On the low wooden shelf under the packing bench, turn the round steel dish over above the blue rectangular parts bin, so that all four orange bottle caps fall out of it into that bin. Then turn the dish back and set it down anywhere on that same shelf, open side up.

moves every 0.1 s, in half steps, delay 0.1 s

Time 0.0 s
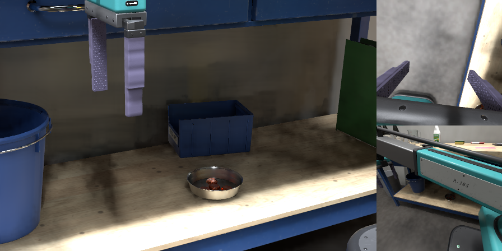C519 R475570483500600500453500588128e498504489

hold
R500502500
R500512500e500512500
R500524500e500524500
R500536500e500536500
R500546500e502544500
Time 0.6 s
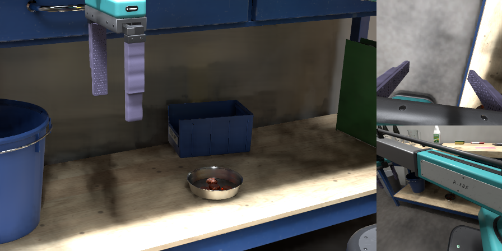C519 R475573483500600500453500588128e498509489

R500546500e500546500
R500544500e500544500
R500538500e500540500
R500542500e500542500
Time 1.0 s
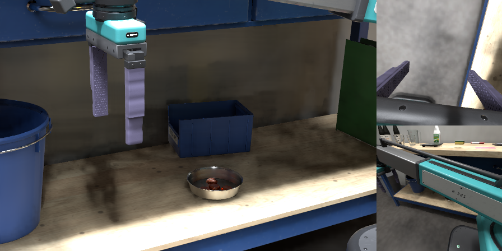C519 R475582483500600500453500588128e498516489

R500538500e500538500
R500532500e500534498
R500538500e500540500
R500544500e500544500
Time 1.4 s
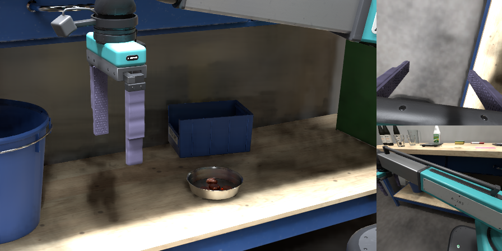C519 R475590483500600500453500588128e498524489

R500542500e500542500
R500540500e500540500
R500534500e500536500
R500538500e500538500
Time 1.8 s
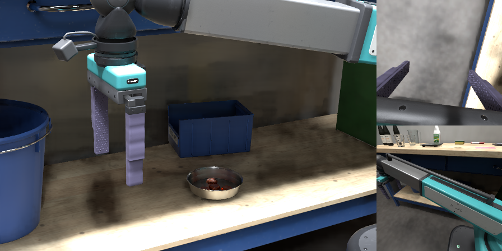C519 R475599483500600500453500588128e499533489

R500536500e500538498
R500540500e500540500
R500538500e500538500
R500532500e500532500
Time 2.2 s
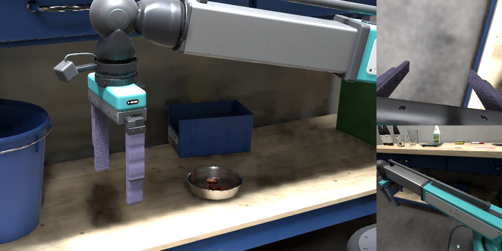C519 R475608483500600500453500588128e499543489

R500526500e500528500
R500526500e500528500
R500520500e500522498
hold
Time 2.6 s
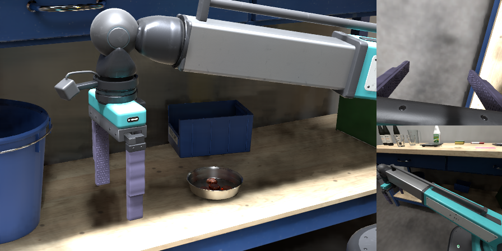C519 R475614483500600500453500588128e499548489

hold
hold
hold
hold
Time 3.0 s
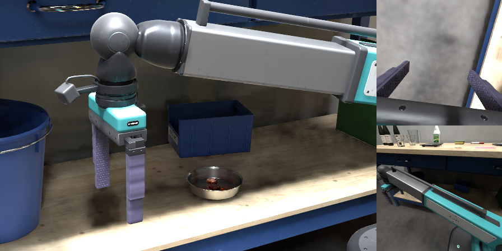C519 R475614483500600500453500588128e499548489

R500506508498498502460
R505512520498496506460
R510524537497492510460
R513536553495488514500
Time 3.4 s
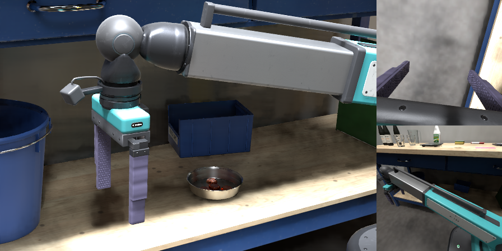C519 R476617487496600499450499587107e502551494

R516542567493486518460
R520544577493484522460
R523542583495484522465
R525540585495484520500
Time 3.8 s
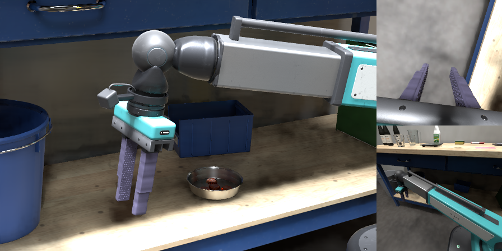C519 R479625500483598493442496581037e513558506

R527536587493484520500
R527532589493486520500
R527530593495486520500
R529530592495486518500
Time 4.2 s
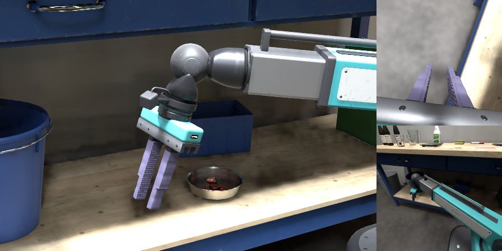C519 R486633521469594485433489574032e533569532

R531530592495488518500
R531530592495488516500
R531528592497488516500
R531526590497488516500
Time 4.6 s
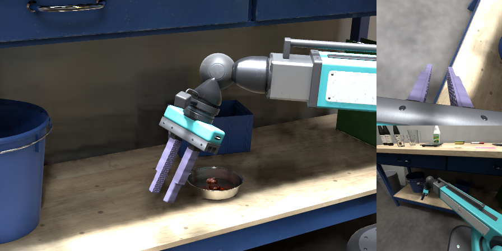C519 R492639540459588478428483568032e546577552

R535524592497488514500
R542522596497490514500
R546520598497490514500
R550520595497490512500
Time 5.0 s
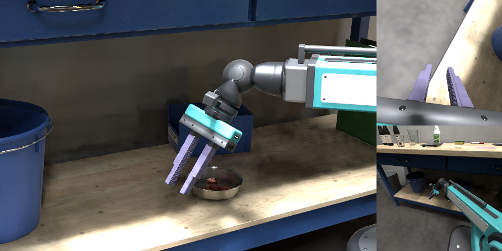C519 R501644560451583472425477562032e559584571

R554520595497492510500
R558518595497492510500
R560520597497492510500
R562524597498492508500
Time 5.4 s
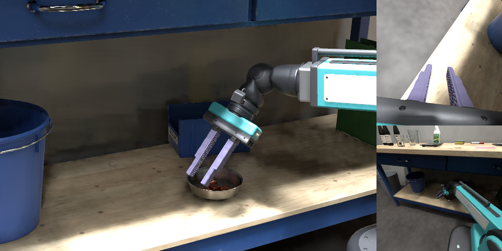C519 R513648580446577466424472558032e572591591

R565524592498494508500
R569526586498494506500
R575526584498496506500
R579526582500496504500
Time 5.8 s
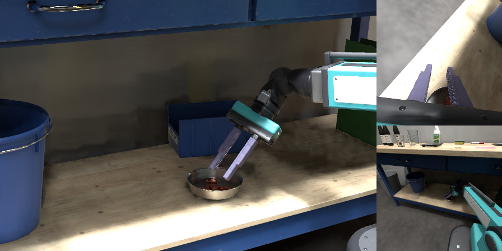C519 R528653599443573463423469555032e585597608

R578522570500498502500
R569520556500498500500
R550514539
R531508524
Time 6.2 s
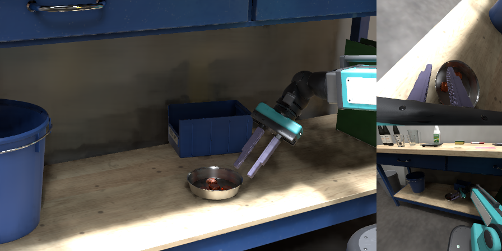C519 R541657611442572462423467555032e595600617

R515502509500500500500
hold
R500500500
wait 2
R482518499
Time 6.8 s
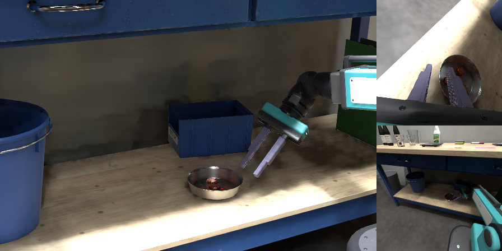C519 R544657613442572461423467554032e599601620

R466538498
R464550496
R472550498
R480544497
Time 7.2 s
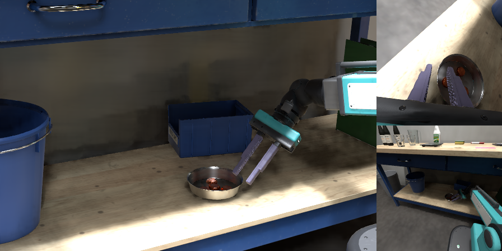C519 R538665612443572461423468554032e593609620

R484532497
R492520496
R496512498
R500506498
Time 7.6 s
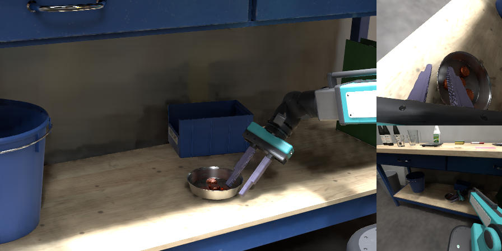C519 R535671612442572461423467554032e591613620

hold
hold
R500500500500500500468
hold
hold
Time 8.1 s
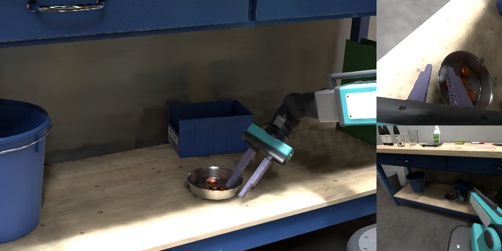C519 R535672611442572462423467555032e591614620

hold
hold
hold
hold
hold
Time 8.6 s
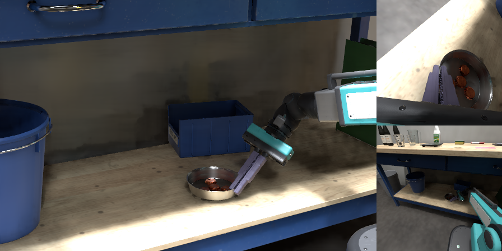C519 R535672611442572462423467555004e591614620

R500488498
R500474500
R498450502
R498434502
R500440498
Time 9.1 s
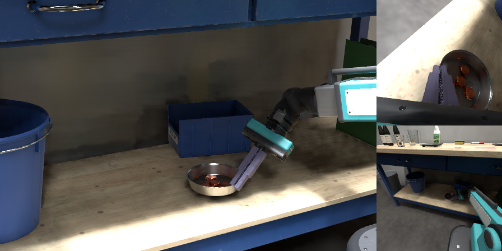C519 R535665611443573461422468555004e591606620

R500456496
R500476496
hold
hold
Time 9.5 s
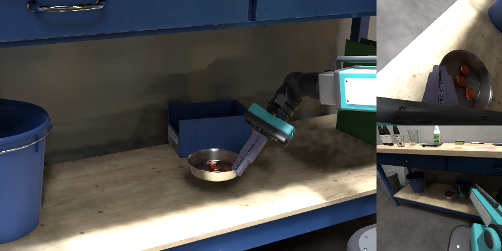C519 R535657611443572461423468555004e591601619

hold
R499486512502500502500
R499472526
R499452546502502502500
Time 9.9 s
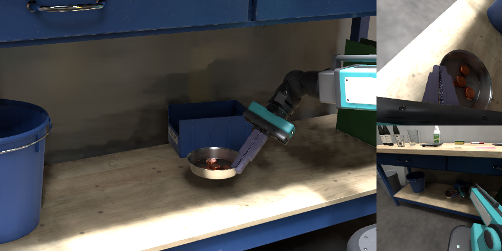C519 R535655613443572462423468554004e591599621

R496436564500504502500
R493424589500504502500
R490424607500504502500
R493436615496506502500
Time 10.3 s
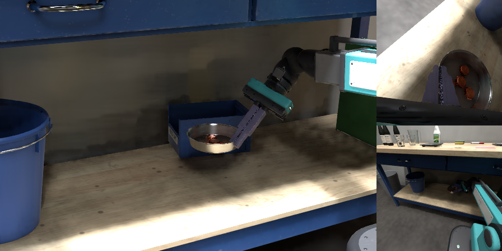C519 R534640631442572463424468556004e589588636

R495448616490510503500
R494458613480514501500
R492464607472518502500
R491466593466520502500
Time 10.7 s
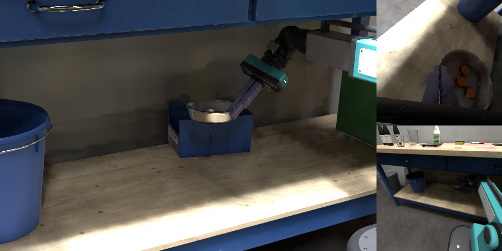C519 R533631654438567459430477567004e589583662

R492466577466518502500
R493474552474514499500
R494484530484510501500
R497490512
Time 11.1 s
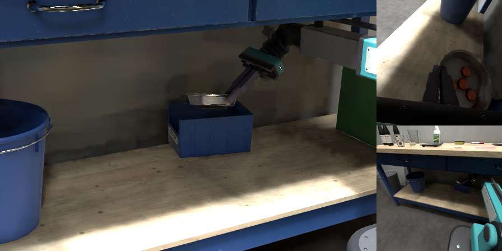C519 R532626666434558453437491577004e589584677

R498496504498502502500
hold
R500498500
hold
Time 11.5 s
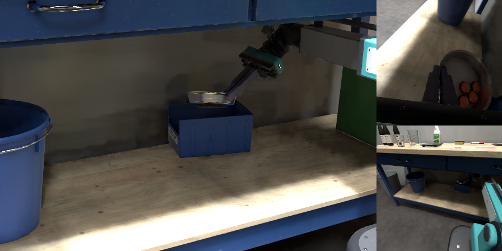C519 R532626667433557453438492578004e590584678

hold
R499492514494504500500
R496484530484508499500
R491470553468514498500
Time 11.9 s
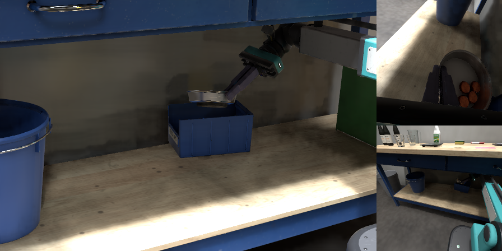C519 R531624670432555452440497580004e590584681

R486460565456522497500
R484456563448526493500
R483458549443526491500
R484462535441526491500
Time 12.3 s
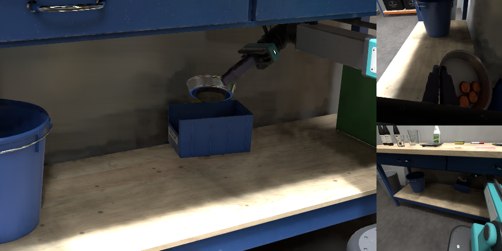C519 R529617681427542446453525584004e590586694

R487466523439526489500
R487468521439524489500
R485472525439524489500
R486476529439522487500
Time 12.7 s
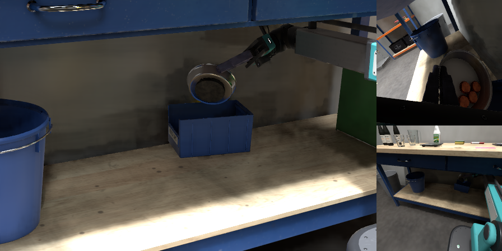C519 R525610687419522446473568568004e592592702

R486480533437520488500
R488484541437518490500
R495488546437518492500
R499488550438518494500
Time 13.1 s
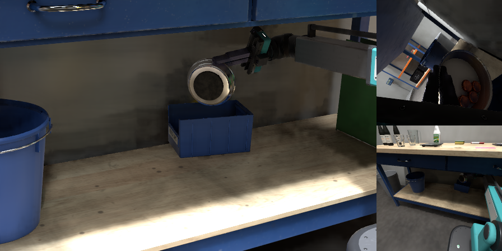C519 R523607694414507450485591538004e593598705

R505490552436516496500
R511494551436514500500
R515496551436512502500
R516500543436512506500
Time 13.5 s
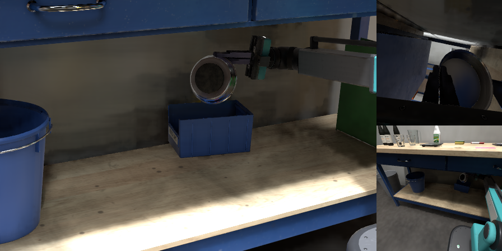C519 R525605705409488461489599494004e597608709

R518502539438512510500
R520504533441510515500
R522506531443508519500
R521512525449506521500
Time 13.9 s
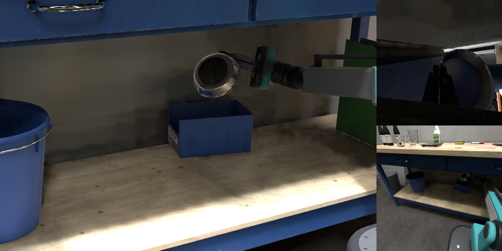C519 R529606714409463480477583449004e601625705

R521514519459506520500
R515510511471506516500
R510506505483504511500
hold
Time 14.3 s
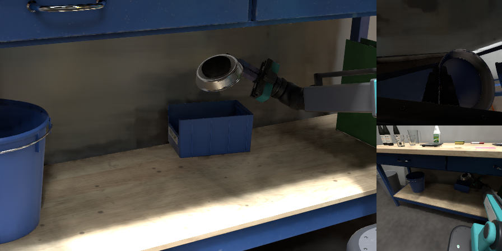C519 R533609717414450494466567434004e602636699

R500500502496500502500
hold
R500498500
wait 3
R500496498
hold
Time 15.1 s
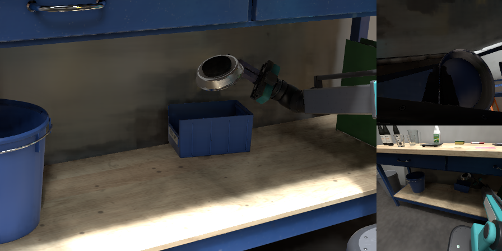C519 R533609717414450494466566433004e602636699

R498496500
hold
hold
hold
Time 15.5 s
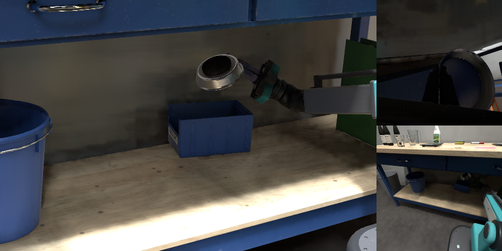C519 R533609717414450494466566433004e601636699

R500494498506500498500
R498490494514500491500
R495484488527502484500
R489482483539502480500
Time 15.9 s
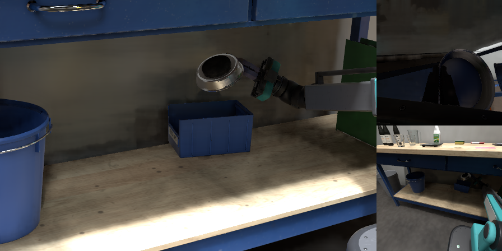C519 R533608716411454491469572438004e602634700

R480482471553502477500
R470486460563502476500
R459490444569502480500
R448496431569502484500
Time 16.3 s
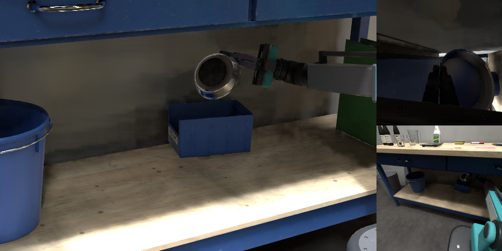C519 R526605708405481477485597480004e602613701

R437500419569500488500
R427502410570498490500
R418506402572496492500
R414510399572494494500
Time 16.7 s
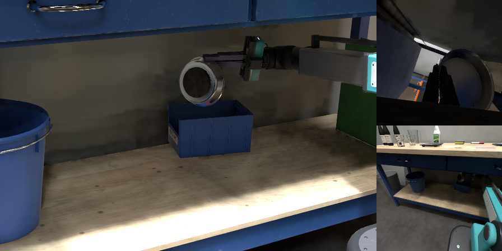C519 R511606689404503472494595532004e589600686

R416514403572492494500
R419518406572490494500
R419522410572488494500
R419526412572486494500
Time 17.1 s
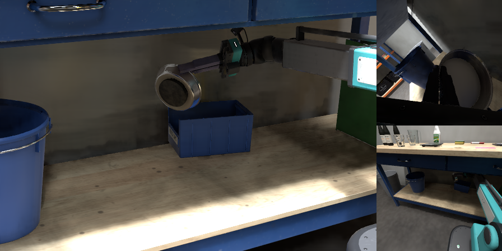C519 R493610669407524473495566575004e573591667

R417536415572486492500
R417548417571486488500
R423574420569484484500
R432596430567484482500
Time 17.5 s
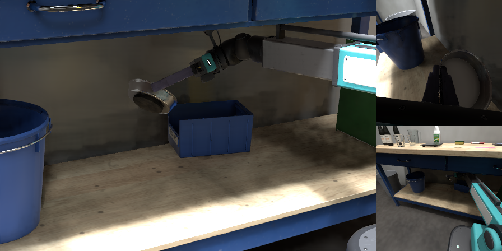C519 R476621652412544481489520597003e554588647

R447616449563484478500
R464624468559486477500
R479630485553486475500
R486626495547490475500
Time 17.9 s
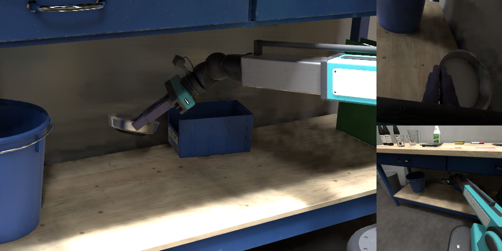C519 R467647644423564496479481596003e540599632

R496608502533494480500
R502586504519496487500
R504558504510498493500
R502536500
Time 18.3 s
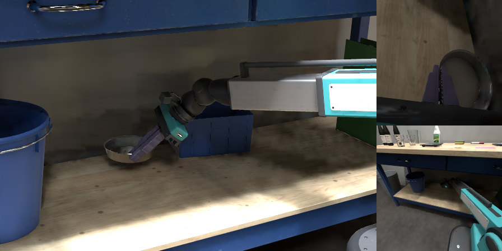C519 R467667645431572504472468591004e535611627

R500520498
R500516498
R500512500
R502508502502500500500
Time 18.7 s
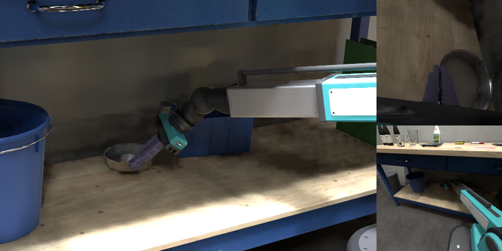C519 R467670645431572504472468591004e535614627

hold
hold
hold
R498498500502500500529
hold
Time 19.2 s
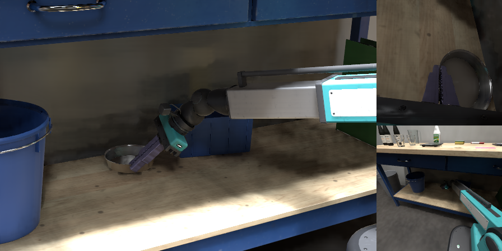C519 R467671645431572505472468590004e535615627

R500498500
hold
hold
hold
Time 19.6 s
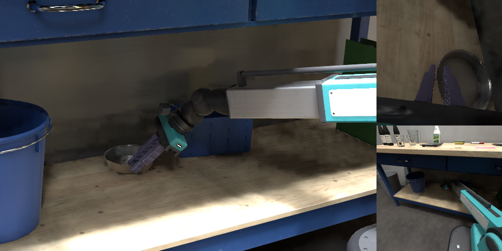C519 R467671645431572505472467590029e534615627

hold
hold
R502494498
R506482496
R517462489
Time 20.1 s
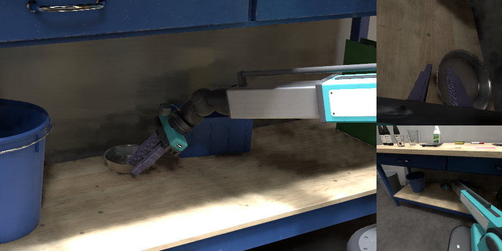C519 R467670645431572505472467590033e535613626

R533442482
R551434475500500500540
R564440468500500500540
R574456468500500500540
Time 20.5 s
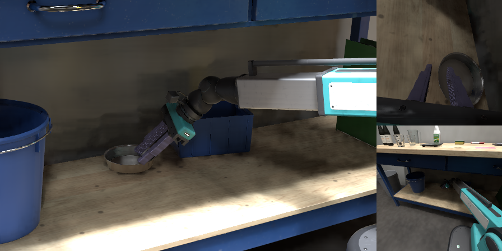C519 R473660641431572505472467590033e541605623

R579470471498500500540
R571484476498500500540
R551492483500500500540
R527496490500500500540
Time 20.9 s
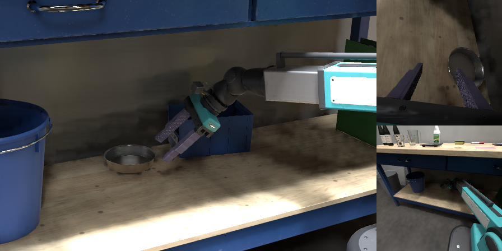C519 R490653635431572505473467591073e559598615

R510500497500500498540
R502500500500498498540
R500500500500498500524
hold
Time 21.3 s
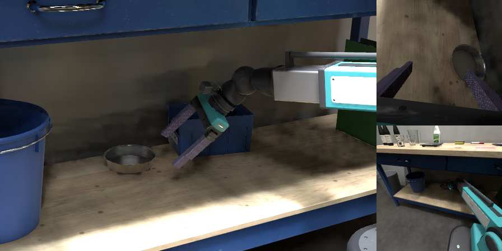C519 R493653634431572505472467590123e560598615

hold
hold
hold
hold
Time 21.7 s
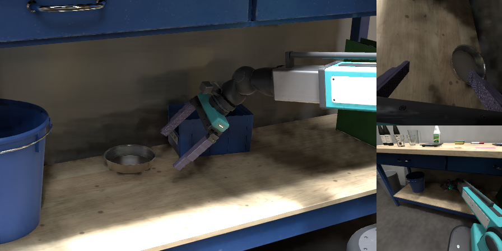C519 R493653634431572505472467590128e560598615

hold
hold
hold
hold
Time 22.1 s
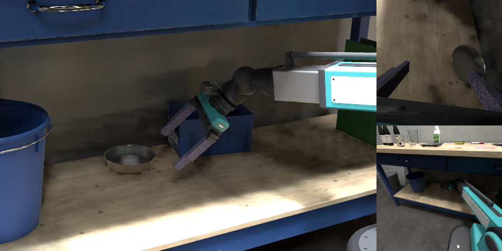C519 R493653634431572505472467590128e560598615

done
